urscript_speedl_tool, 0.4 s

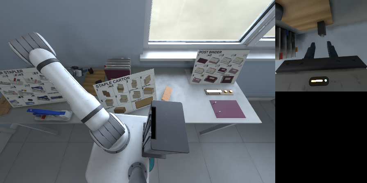R -478 672 647, 22 58 79, -96 0 26, 36. Base. Head -85 58. Camera 793, 0 85 53, 100 0 0

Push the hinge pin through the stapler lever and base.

speedl(in_tool([-0.019, 0.004, 0.092, 0.00, -0.16, -0.01]), a=5)
rq_move(171)
set_base([0.000, 0.000, 0.000])
set_head([0.00, 0.00])
